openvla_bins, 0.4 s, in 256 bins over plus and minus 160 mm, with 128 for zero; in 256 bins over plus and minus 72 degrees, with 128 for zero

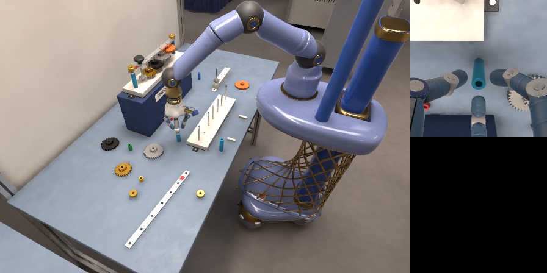R -119 -37 1074, 1 70 72, -81 42 -41, 31, tips 0 -24 147, 21 12 147, -20 12 147. Base. Camera 822, 0 -70 -71

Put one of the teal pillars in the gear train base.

128 143 144 127 128 129 57 128 128 128 128 128 128 128 128 128 128 128 128
